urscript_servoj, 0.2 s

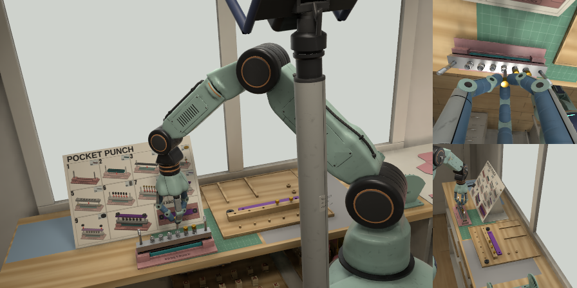R joints -38 35 93 -3 49 164, 428 330 121, 0 0 -100, -57 -82 0, 9, tips 0 -13 146, 11 6 147, -11 6 147. Torso joints 322. Base. Camera -601 646 787, 84 -38 -38, -44 -90 -7
servoj([-0.6561, 0.6099, 1.6283, -0.0511, 0.8516, 2.8603])
rq_move(239)
set_thumb([0.000, -0.013, 0.146])
set_index([0.011, 0.006, 0.147])
set_middle([-0.011, 0.006, 0.147])
set_torso([0.322])
set_base([0.000, 0.000, 0.0000])

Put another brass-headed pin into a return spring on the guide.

servoj([-0.6529, 0.6130, 1.6292, -0.0345, 0.8478, 2.8463])
rq_move(255)
set_thumb([0.000, -0.006, 0.143])
set_index([0.002, 0.001, 0.141])
set_middle([-0.001, 0.001, 0.142])
set_base([0.000, 0.000, 0.0001])
